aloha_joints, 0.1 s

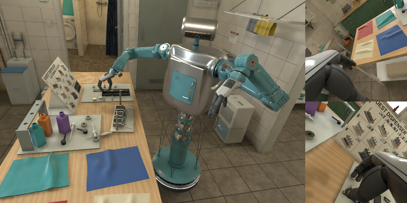R joints 51 72 -52 117 41 -83 78, 470 -410 114, 0 0 -100, 81 -59 0, 28, tips 15 25 124, 21 68 125, 4 68 125. L joints 56 77 -12 120 80 -98 33, 410 392 332, 0 0 -100, -100 0 0, 96, tips 15 12 123, 21 -106 124, 4 -106 125. Torso joints 357. Base. Camera 1119 664 740, -64 -59 -49, -71 70 8
[0.970, 1.337, -0.208, 2.100, 1.390, -1.715, 0.570, 1.00, 0.015, 0.012, 0.123, 0.021, -0.106, 0.124, 0.004, -0.106, 0.125, 0.888, 1.252, -0.909, 2.039, 0.708, -1.453, 1.370, 0.29, 0.015, 0.025, 0.124, 0.021, 0.068, 0.125, 0.004, 0.068, 0.125, 0.357, 0.000, 0.000, 0.000]

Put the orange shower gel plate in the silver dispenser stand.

[0.970, 1.337, -0.208, 2.101, 1.390, -1.716, 0.570, 1.00, 0.015, 0.012, 0.123, 0.021, -0.106, 0.124, 0.004, -0.106, 0.125, 0.804, 1.445, -0.892, 2.060, 0.775, -1.269, 1.344, 0.29, 0.015, 0.025, 0.124, 0.021, 0.068, 0.125, 0.004, 0.068, 0.125, 0.357, 0.000, 0.000, 0.000]
